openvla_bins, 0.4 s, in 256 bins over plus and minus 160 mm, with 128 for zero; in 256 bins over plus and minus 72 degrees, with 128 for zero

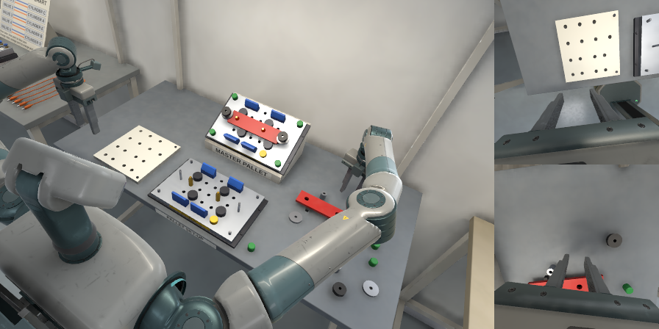R 375 102 1098, -9 70 70, 69 56 -47, 38. L -546 -134 1025, -9 70 71, 85 42 -31, 66. Base. Camera 867, 9 -70 -71

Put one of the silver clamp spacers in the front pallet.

95 118 123 128 128 128 76 128 128 128 128 128 128 131 128 128 128
